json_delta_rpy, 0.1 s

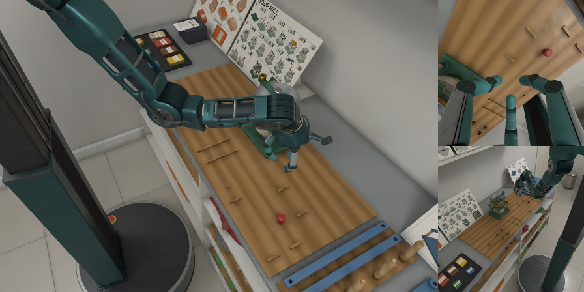R 525 -229 158, -1 1 -100, -96 -29 1, 37, tips 0 -27 152, 23 13 152, -24 14 152. Base. Camera 147 -682 864, 24 61 -76, 93 -36 0

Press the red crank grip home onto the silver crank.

{"arm": {"position": {"x": -8.2, "y": -20.2, "z": -14.5}, "rotation": {"roll": 0.3, "pitch": -0.3, "yaw": -6.0}}}
